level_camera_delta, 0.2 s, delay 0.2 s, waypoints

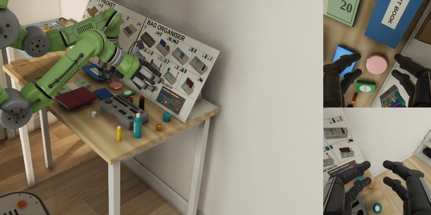R 18 650 1203, 80 57 17, 21 0 -98, 23, tips 18 -20 146, 18 19 147, -18 20 146, -18 -20 146. L -166 824 1556, 0 100 0, 47 0 88, 63, tips 18 40 147, 18 -39 147, -18 -39 147, -18 39 147. Base. Camera 878, 3 53 85, 100 -6 0

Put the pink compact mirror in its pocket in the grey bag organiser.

R500501500500500500501t500501500i500500500m500500500r500500500 L500508500499500499501t500500500i500499500m500499500r500501500 B500500500
